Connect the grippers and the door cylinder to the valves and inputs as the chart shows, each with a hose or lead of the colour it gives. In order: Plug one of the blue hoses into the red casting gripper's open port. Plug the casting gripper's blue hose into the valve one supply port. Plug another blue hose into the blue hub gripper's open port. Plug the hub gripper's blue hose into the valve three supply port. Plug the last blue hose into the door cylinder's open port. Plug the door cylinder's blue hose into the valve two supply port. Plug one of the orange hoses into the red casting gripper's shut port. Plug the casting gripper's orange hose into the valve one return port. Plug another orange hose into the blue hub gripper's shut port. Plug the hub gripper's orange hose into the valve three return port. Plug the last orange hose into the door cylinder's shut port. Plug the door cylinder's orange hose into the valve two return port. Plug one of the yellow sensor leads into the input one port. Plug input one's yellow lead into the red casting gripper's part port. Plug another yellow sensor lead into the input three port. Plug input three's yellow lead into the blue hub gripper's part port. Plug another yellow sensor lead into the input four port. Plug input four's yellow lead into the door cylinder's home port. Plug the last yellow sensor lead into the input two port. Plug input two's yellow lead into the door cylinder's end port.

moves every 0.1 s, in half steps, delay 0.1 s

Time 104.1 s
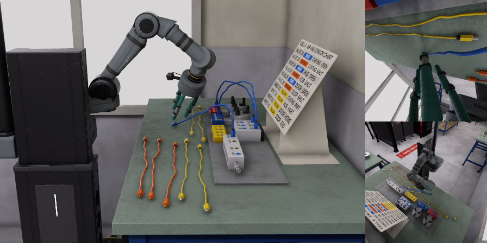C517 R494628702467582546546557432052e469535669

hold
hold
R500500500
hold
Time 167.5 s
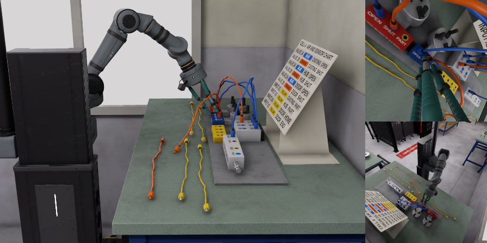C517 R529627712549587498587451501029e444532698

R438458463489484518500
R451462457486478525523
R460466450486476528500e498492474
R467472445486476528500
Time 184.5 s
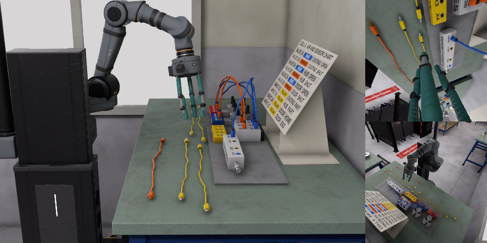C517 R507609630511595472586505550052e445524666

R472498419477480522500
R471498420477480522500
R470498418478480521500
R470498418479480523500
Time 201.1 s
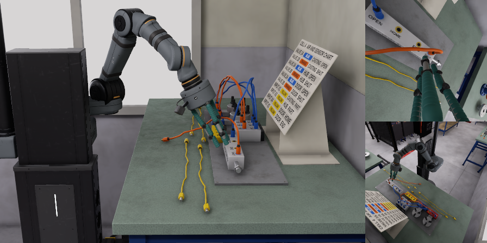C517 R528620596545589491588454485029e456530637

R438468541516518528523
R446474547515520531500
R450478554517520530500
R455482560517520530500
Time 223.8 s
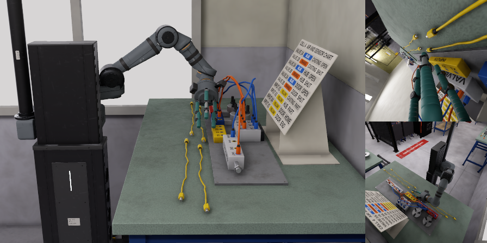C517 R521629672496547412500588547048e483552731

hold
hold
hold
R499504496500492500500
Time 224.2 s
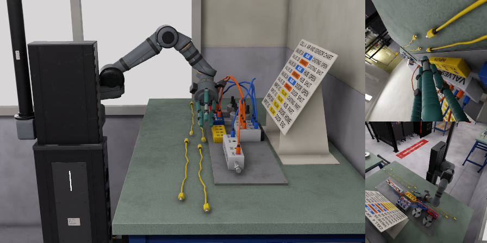C517 R521629672496547412500588547028e483552731

R495512486497482500500
R491516482497474500500
R493516483499470498500
R493518483499472498500
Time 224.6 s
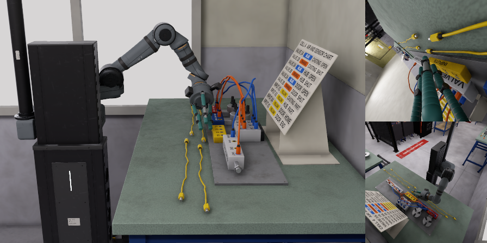C517 R520632669512546412492589545028e479548730

R493518483497474500500
R493520483498480501500
R491520484
R491516487500504500500
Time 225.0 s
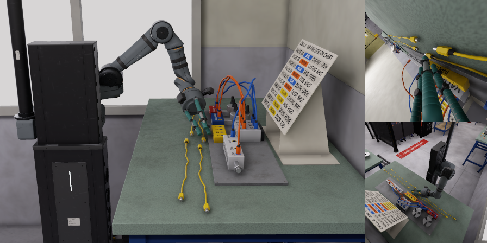C517 R518636666525545414486589543028e478547728

R490508493500516500500
R489502498500524500500
R488500501500526500500
R491502502501526502500
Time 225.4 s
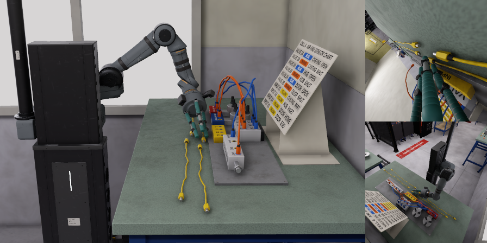C517 R516637665514545412492589544028e481550728

R490504500501524502500
R490504500500524500500
R490504500500526500500
R497506500500520500500
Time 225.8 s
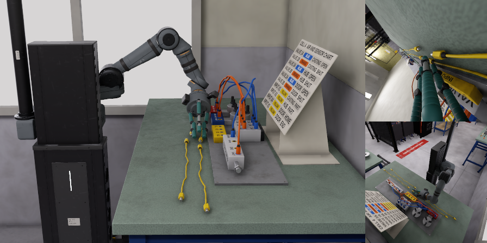C517 R514638665494545411501589545028e485555727

R504510499
R506512498
R506510501
R506506501
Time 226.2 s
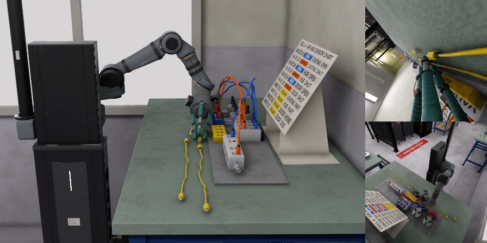C517 R515639665490545411503589545028e487558727

hold
hold
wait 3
R506502501503500500500
R506498501504500499500
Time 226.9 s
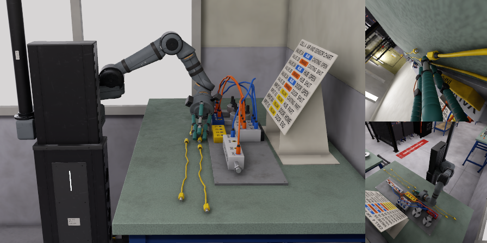C517 R515639665490544411502590544028e488559727

R504502502
R500506500
hold
R500506500501498502473
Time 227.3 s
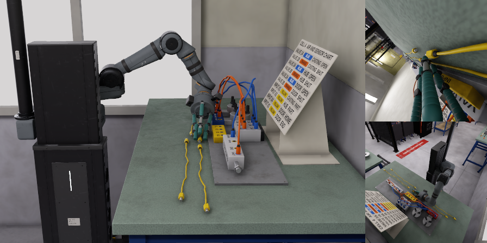C517 R515639665490545411503589545028e488558727

R500508500
hold
hold
hold
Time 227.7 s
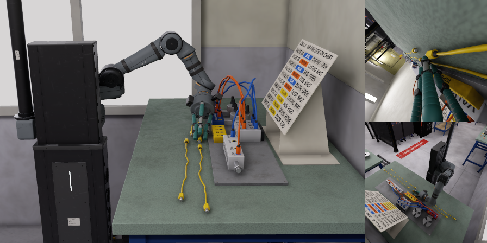C517 R515639665491545411503589545027e488558727

hold
R497506500
hold
hold
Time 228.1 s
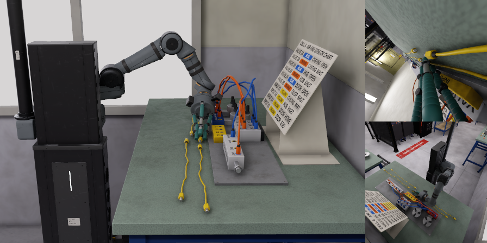C517 R516640665491545411503589545020e488558727

hold
hold
hold
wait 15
R498484504
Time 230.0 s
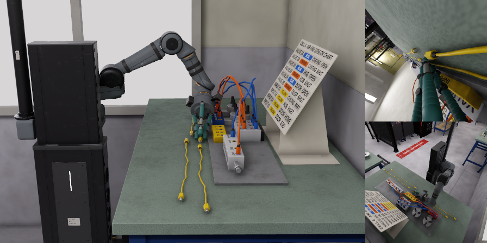C517 R515640665491545411503589545019e488558727

R499462508503502500500
R503448518508508491500
R503448525514516485500
R505458524519520481500
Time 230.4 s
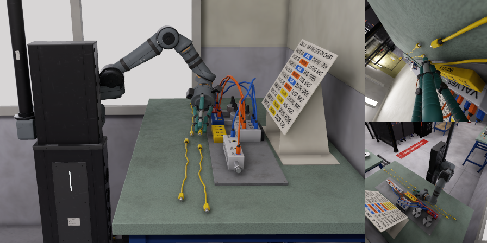C517 R516630669488552415510586551019e482550727

R506470518521520477500
R504478512521520477500
R503480510521522477500
R504482509521522477500
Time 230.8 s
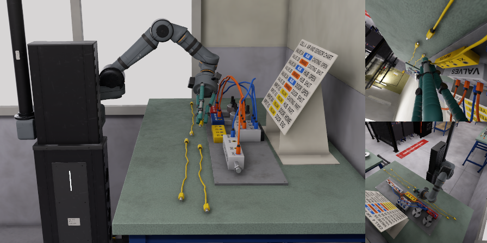C517 R517625672486565425530575559019e479545724

R502482509522522476500
R500484510522520476500
R501484512521520477500
R501486512522522479500
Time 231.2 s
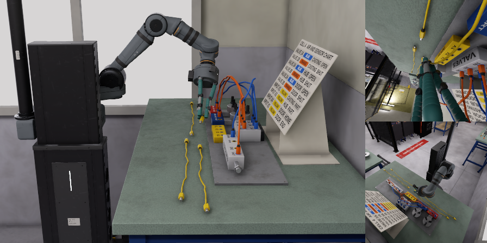C517 R517621675488580441555555563019e472538719

R501486512523522478500
R500488510522520476500
R498488511521520477500
R499488513521520477500
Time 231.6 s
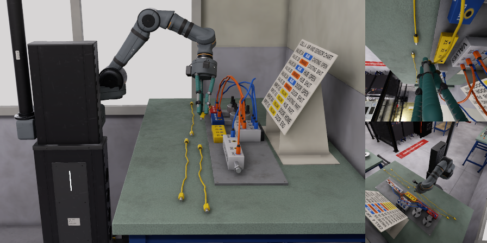C517 R517618677495590456573533560019e465533714

R499490513522520479500
R498492511523522478500
R497494510522522476500
R498494511521520477500
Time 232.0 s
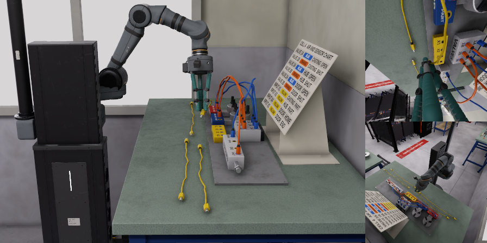C517 R517616679504595470585513551019e460530712

R499494513521520477500
R501494512521522477500
R503496510522522476500
R504498509522520476500
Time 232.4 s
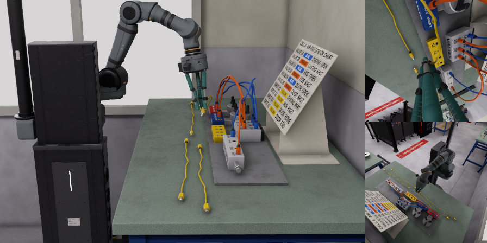C517 R517615683519597485593487535019e449525710

R506502508522520479500
R508504507522520479500
R511506505522520476500
R517508503522520476500
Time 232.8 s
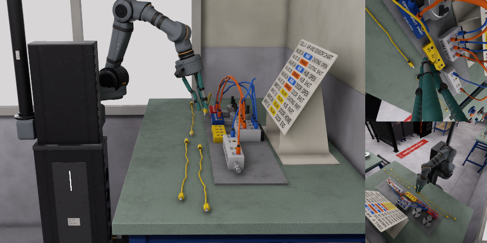C517 R519616684534594497593466516019e444524709

R524514499521518477500
R540522498515514484500
R553528498508508491500
R552526499
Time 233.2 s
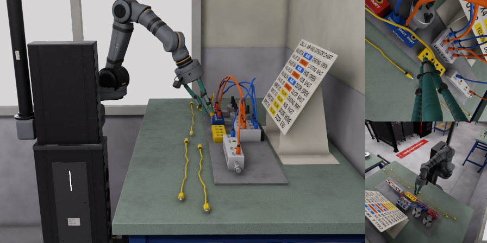C517 R526620683545589503589455501019e445524706

R540520500500502497500
R520510503
R505502504
hold
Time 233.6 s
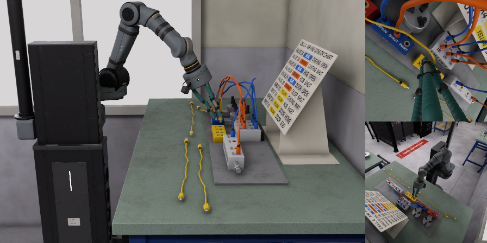C517 R533623684546589503589454500019e453527704

hold
hold
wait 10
R500510500499500498500
R500518500
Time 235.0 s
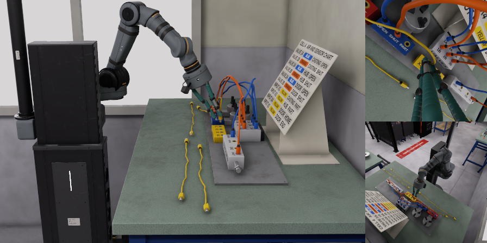C517 R533623684546589503589454500019e453527704

R499518498500500497500
R499516498
R499518498
R501518502
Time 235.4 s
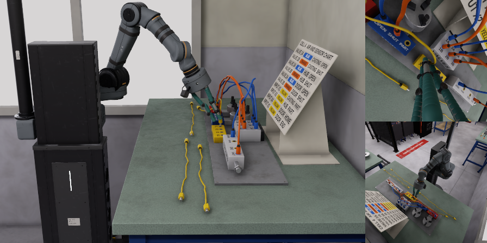C517 R532628683548588503588452500019e454528703

hold
R500506500498500501500
hold
hold
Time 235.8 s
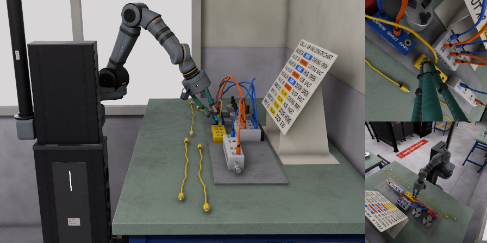C517 R532629683548588502588452500019e455528703

hold
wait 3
R500516500
R500526500
R498528501
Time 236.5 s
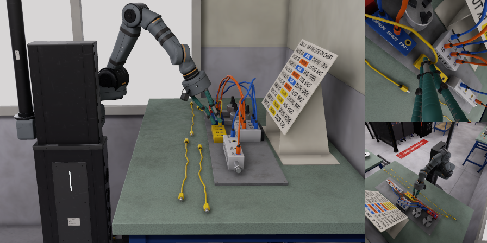C517 R532630683549587502587451500019e455528703

R498530501
R498524501
hold
hold
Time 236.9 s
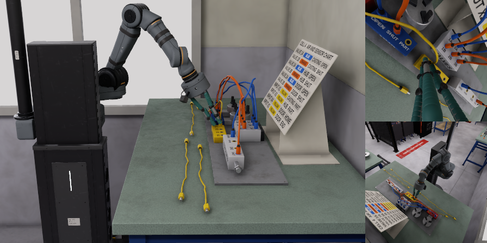C517 R532631683550587502587450500019e456529702

hold
R500514500
R500504500
R500498500
R500496500
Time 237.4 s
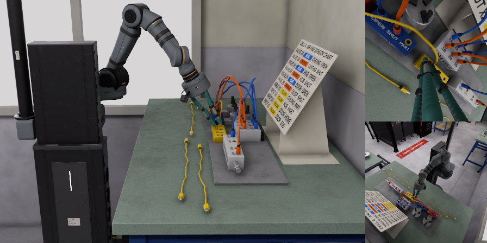C517 R532631683548588502588452500019e455529703

hold
hold
R500496500
hold
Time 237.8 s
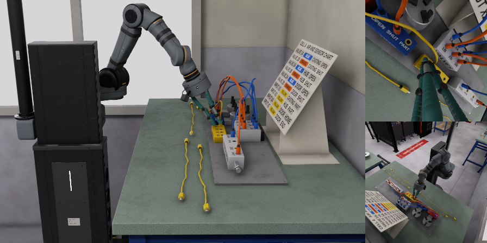C517 R532631683547588502588453500018e456529702

hold
hold
R500498500
R500500500502500499510
hold
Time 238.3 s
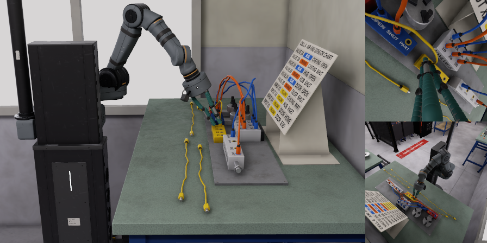C517 R532631683547588502588453500019e456529702

R500502500
hold
hold
hold
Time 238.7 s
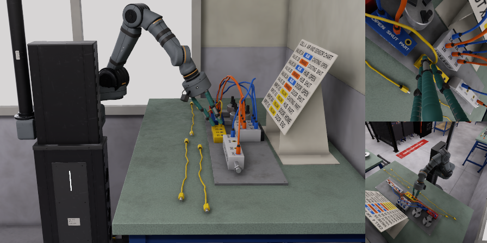C517 R532631683547588502588453500028e456529702

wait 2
R480490503
R456478505
R438460513504504505500
R433450527508510511500
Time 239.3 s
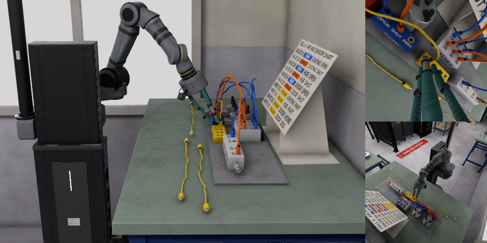C517 R528628684548588502588452500029e451527704

R446452537511516519500
R462460543516520525523
R477464549519522526500
R485468553519522526500
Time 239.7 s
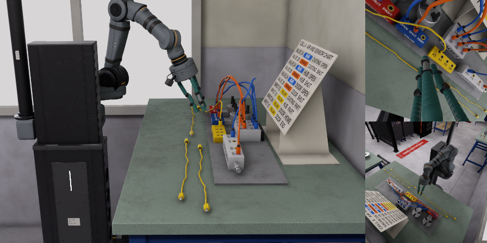C517 R515617693536593507593466484031e440523711

R488474561519522526500
R493480565519522526500
R499484566519522526500
R501488566519522526500
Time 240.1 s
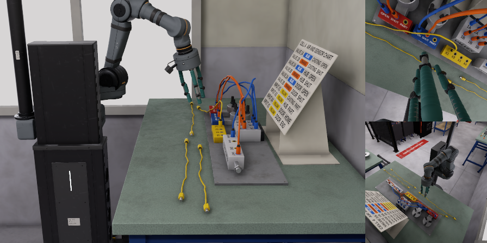C517 R513611706520597515593487465052e446524713

R503492568521522525500
R504494566519522523500
R506496565519520523500
R506498565519520523500
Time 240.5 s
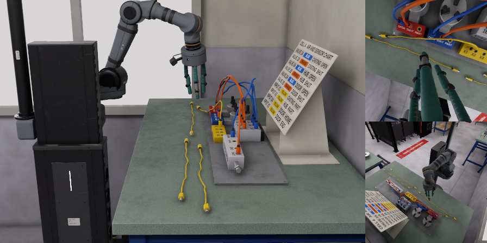C517 R514609719506597525587507450052e452527713

R506498565519522523500
R507498567519522523500
R506500565519522523500
R507502564521522522500
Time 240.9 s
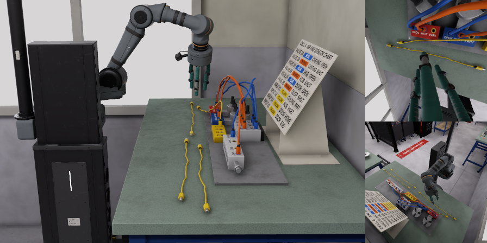C517 R515609733494593538574529439052e462531713

R507504564521522522500
R506508565519522523500
R506514562519520523500
R505520558519520523500
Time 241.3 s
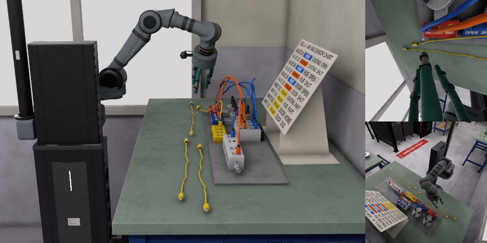C517 R517610748486584552556550434052e470536715

R505528554518522521500
R505536551518524521500
R504542546519522523500
R504550542518522521500
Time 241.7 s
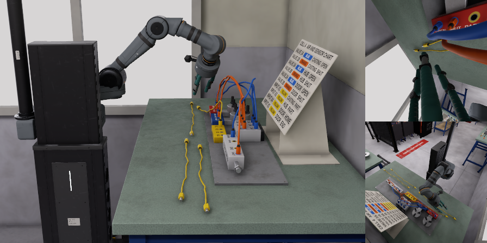C517 R518617762481571568531570435052e478544716

R503556538515518517500
R500558534511512512500
R501552524505508506500
R501538514
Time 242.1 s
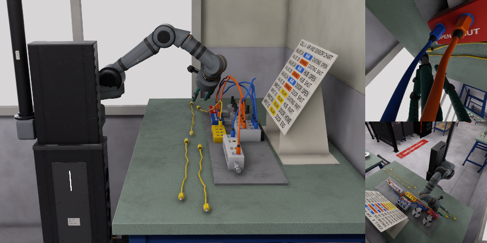C517 R518629770480561577514579440052e483552717

R499520506
R498506501
hold
R500500500
